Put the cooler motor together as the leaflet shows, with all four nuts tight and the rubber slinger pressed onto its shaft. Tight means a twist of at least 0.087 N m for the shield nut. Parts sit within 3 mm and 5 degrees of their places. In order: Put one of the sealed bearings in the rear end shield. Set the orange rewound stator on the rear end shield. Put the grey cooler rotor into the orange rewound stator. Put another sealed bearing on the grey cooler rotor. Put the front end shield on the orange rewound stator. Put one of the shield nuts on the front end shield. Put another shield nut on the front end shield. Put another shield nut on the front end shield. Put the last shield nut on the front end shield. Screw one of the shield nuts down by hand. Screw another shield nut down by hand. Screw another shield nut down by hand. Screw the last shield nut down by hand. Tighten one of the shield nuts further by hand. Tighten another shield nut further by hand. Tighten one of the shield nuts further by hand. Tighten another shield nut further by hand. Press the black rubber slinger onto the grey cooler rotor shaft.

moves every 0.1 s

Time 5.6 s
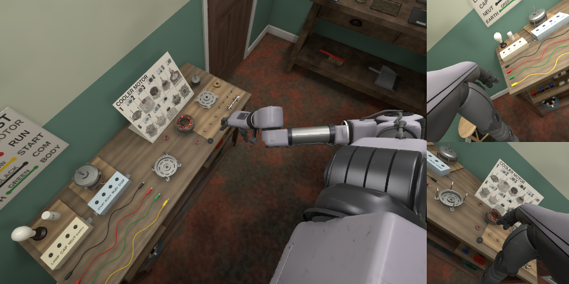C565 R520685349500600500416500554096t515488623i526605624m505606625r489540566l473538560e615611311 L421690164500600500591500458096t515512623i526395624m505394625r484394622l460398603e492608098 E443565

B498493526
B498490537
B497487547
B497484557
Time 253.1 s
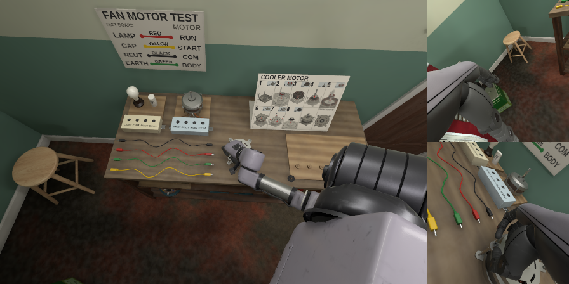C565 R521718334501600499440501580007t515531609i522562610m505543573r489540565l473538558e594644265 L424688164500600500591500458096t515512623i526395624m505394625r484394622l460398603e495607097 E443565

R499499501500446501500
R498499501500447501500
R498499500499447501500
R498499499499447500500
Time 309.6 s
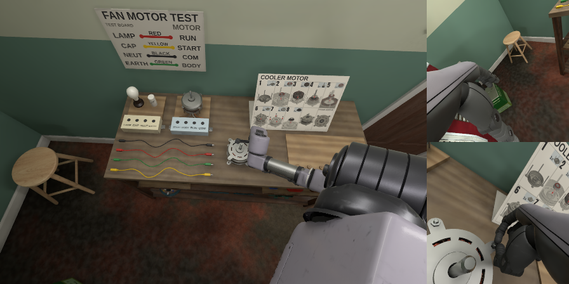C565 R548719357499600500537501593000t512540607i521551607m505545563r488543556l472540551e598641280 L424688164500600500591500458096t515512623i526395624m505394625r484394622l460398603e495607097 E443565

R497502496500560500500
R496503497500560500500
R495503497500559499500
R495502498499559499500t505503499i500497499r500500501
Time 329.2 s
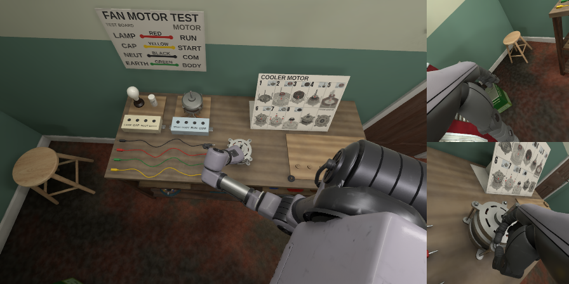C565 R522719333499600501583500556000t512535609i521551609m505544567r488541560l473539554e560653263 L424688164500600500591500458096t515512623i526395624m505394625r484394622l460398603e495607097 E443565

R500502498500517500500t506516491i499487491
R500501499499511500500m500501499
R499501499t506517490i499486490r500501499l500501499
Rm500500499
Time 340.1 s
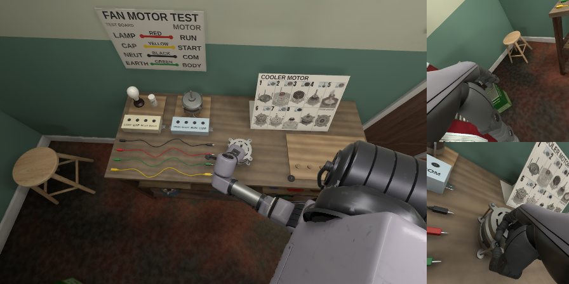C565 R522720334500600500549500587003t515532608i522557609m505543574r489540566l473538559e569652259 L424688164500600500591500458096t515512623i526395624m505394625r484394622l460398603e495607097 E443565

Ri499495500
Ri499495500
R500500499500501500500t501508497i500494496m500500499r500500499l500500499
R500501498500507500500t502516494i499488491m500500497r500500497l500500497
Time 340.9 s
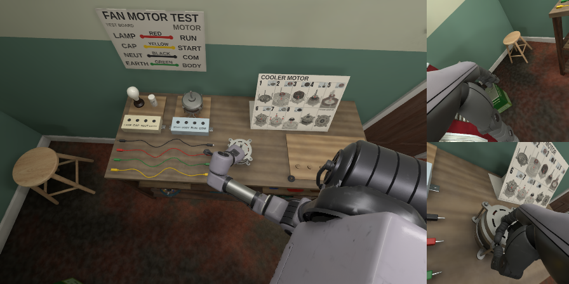C565 R522719334499600500567500574000t514535608i521553610m505543570r489540562l473538556e564652261 L424688164500600500591500458096t515512623i526395624m505394625r484394622l460398603e495607097 E443565

R501501498500516500500m500500497r500500497l500500498
R501502498499517500500t503502501i500498500m500500505r500500505l500500504
R501502497499516499500t503505500i500497499
R501502497500510499500t504506500
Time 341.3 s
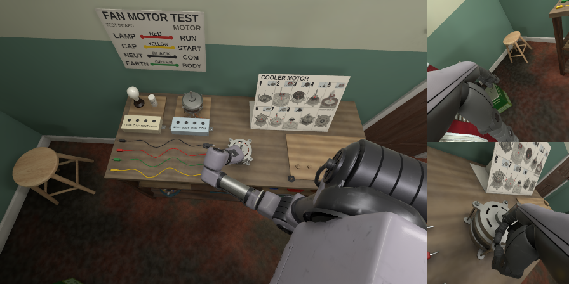C565 R522719334499600500583500556000t514535609i521553610m505543572r489540564l473538558e559653264 L424688164500600500591500458096t515512623i526395624m505394625r484394622l460398603e495607097 E443565

Rt502507497i499493496m500500501r500500501l500500501
Rt503514492i499486490m500500497r500500498l500500498
Rt504520487i498480485r500500497
Rm500500497r500500497l500500497
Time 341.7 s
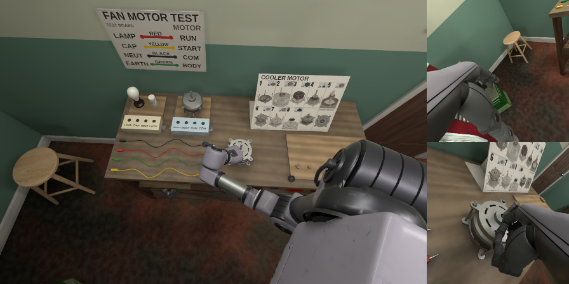C565 R521719334499600501585500553000t513538607i521549607m505543571r489540564l473538557e558653265 L423688164500600500591500458096t515512623i526395624m505394625r484394622l460398603e495607097 E443565

Rt506518490i499485489m500500497r500500497
Rt505514493i499489493m500500499r500500499l500500499
Rt504504499i500501499m500500502r500500502l500500502
Rt503494501i501511502m500500505r500500505l500500503
Rt503492502i501514502l500500503
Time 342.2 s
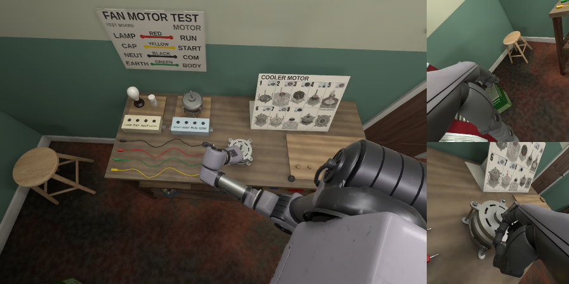C565 R521719333499600501585500553000t513539606i521551607m505543572r489540564l473538558e558653265 L423688164500600500591500458096t515512623i526395624m505394625r484394622l460398603e495607097 E443565

Rt503490503i501514503l500500502
Rt501492503
Rt500493503i500501500
hold
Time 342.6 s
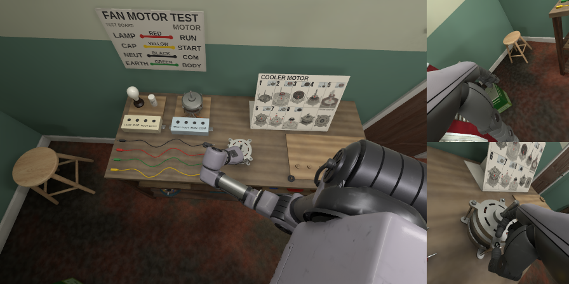C565 R522720333500600501585500553010t516529609i522564610m505543574r489540566l473538559e558653265 L424688164500600500591500458096t515512623i526395624m505394625r484394622l460398603e495607097 E443565

R500499501t500501500i500498500
R500497501
hold
hold
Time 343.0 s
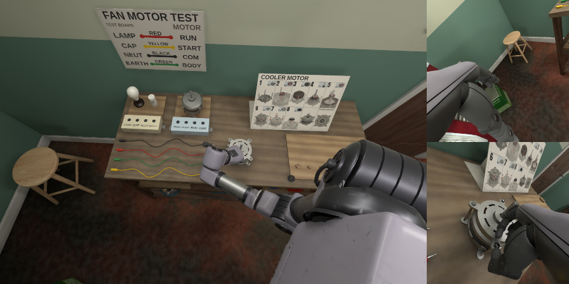C565 R522719333500600501585500553008t516530609i522563609m505543574r489540566l473538559e558653265 L424688164500600500591500458096t515512623i526395624m505394625r484394622l460398603e495607097 E443565

hold
R500496500t499500500
R500492500500499500500
R500492500500492500500
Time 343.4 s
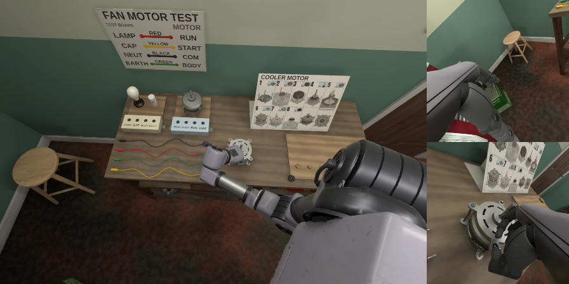C565 R522717333500600501584500554008t515530609i522563609m505543574r489540566l473538559e559653264 L424688164500600500591500458096t515512623i526395624m505394625r484394622l460398603e495607097 E443565

R500493500500485500500
R500494500500482500500
R500494501500482500500
R500496501500488500500
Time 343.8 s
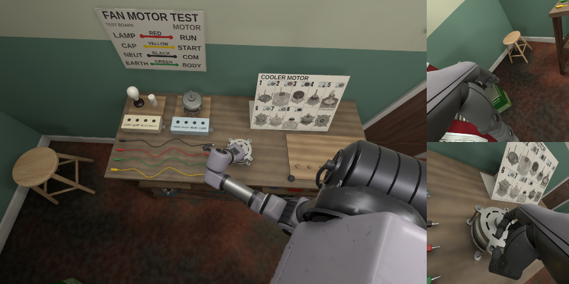C565 R522715334500600500569500572008t515530609i522563609m505543574r489540566l473538559e564652261 L424688164500600500591500458096t515512623i526395624m505394625r484394622l460398603e495607097 E443565

hold
hold
R503494501500481501500
R508487503500462501500
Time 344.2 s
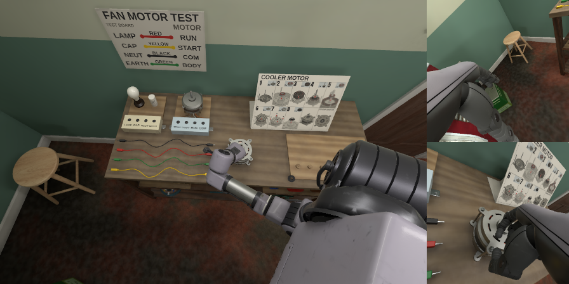C565 R522713334499600500558501582008t515530609i522563609m505543574r489540566l473538559e568652259 L423688164500600500591500458096t515512623i526395624m505394625r484394622l460398603e495607097 E443565

R516478504500454500500
R518469507500452500500
R519463508500451500500
R519463507500453501500
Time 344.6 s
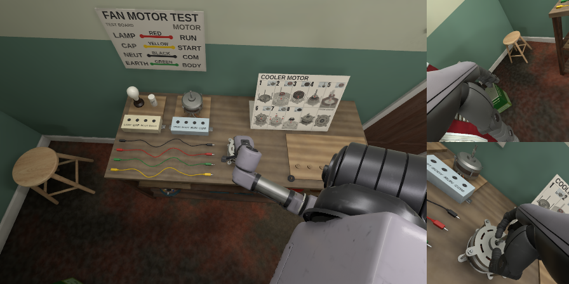C565 R529702336500600499494501600008t515530609i522563609m505543574r489540566l473538559e594644261 L424688164500600500591500458096t515512623i526395624m505394625r484394622l460398603e495607097 E443565

R517467505500456501500
R514473505500460501500
R508481503500465501500
R505488502499470500500
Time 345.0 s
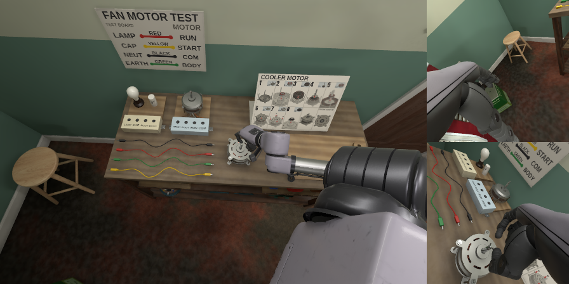C565 R535690339500600501439500579008t515530609i522563609m505543574r489540566l473538559e622619287 L424688164500600500591500458096t515512623i526395624m505394625r484394622l460398603e495607097 E443565

R502494500499478500500
R501498500499489500500
hold
hold
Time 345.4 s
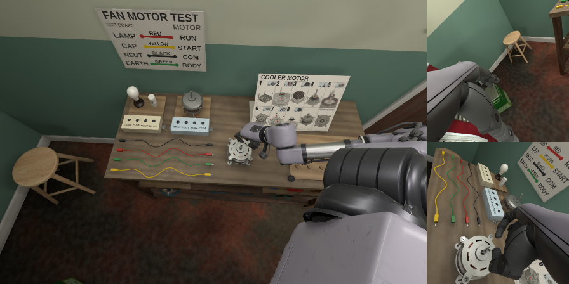C565 R536689338501600500424501565008t515530609i522563609m505543574r489540566l473538559e626607301 L424688164500600500591500458096t515512623i526395624m505394625r484394622l460398603e495607097 E443565

hold
hold
Lm500512501r501507501l500501500
Lm500543488r503533498l504518506
Li500501500m500558464r505561474l510548499
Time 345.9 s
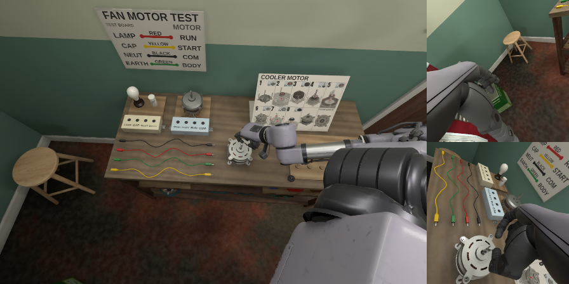C565 R536689339500600499424501565008t515530609i522563609m505543574r489540566l473538559e626607301 L424688164500600500591500458088t515512623i526395624m505424620r486416622l463409607e495607097 E443565

Lm500544455r504554453l512561474
Lm500520465r502530450l508542454
Lm500505485r500508473l503516459
Lm500502493
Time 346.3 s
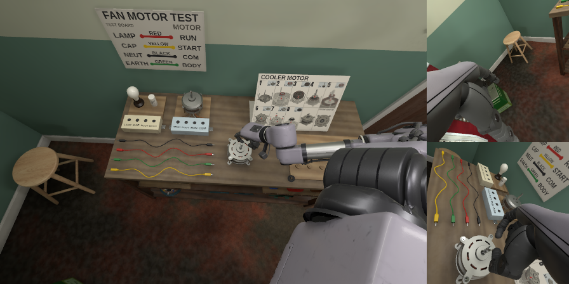C565 R536689339500600499424501565008t515530609i522563610m505543574r489540566l473538559e626607301 L424688164500600500591500458071t515512623i526396624m505456578r489461571l473462563e495607097 E443565

Lm500500495r500500495l500500493
Ll500500498 B499499498
B498495492
B497490483
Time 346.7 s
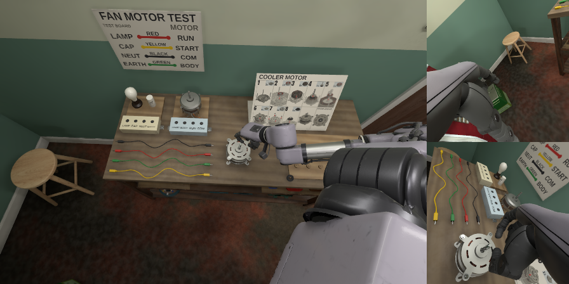C565 R537689339500600499425501566008t515530609i522563609m505543574r489540566l473538559e626607301 L424688165500600500591500458071t515512623i526396624m505456574r489460566l473462560e495607098 E443565

B496484474
B494478464
B492473455
B490468447
